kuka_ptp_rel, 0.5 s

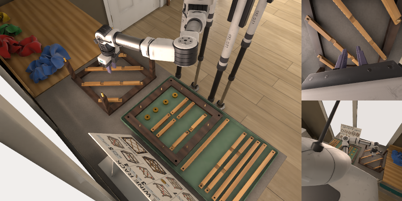R joints -36 102 93 113 81 78 0, 670 -173 92, 2 -7 -100, -97 -25 -1, 27. Torso joints 685. Base. Camera 1024 527 934, -35 -41 -84, -72 70 -4

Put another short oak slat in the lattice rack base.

PTP_REL {A1 -18.51, A2 -3.81, A3 -4.91, A4 7.13, A5 -2.68, A6 3.80, A7 41.36}
GRIP(25.2)
SET_torso({t1 1.0})
